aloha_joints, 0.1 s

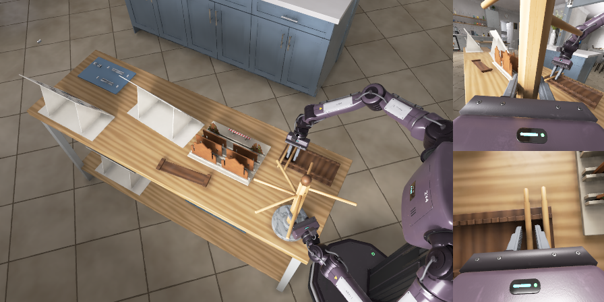R joints 71 48 -116 55 -34 35 34, 543 -354 885, 11 46 -88, 97 -24 -1, 27. L joints 21 40 -72 92 19 17 39, 500 -14 1014, 62 -79 -2, -79 -62 0, 38. Torso joints 900. Base. Camera 599 615 2375, 16 -52 -84, -96 -26 -2
[0.370, 0.690, -1.260, 1.603, 0.331, 0.295, 0.688, 0.34, 1.241, 0.840, -2.025, 0.953, -0.591, 0.615, 0.592, 0.25, 0.900, 0.000, 0.000, 0.000]

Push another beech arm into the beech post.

[0.289, 0.644, -1.231, 1.641, 0.457, 0.190, 0.629, 0.25, 1.232, 0.836, -2.020, 0.951, -0.583, 0.606, 0.596, 0.25, 0.900, 0.000, 0.000, 0.000]
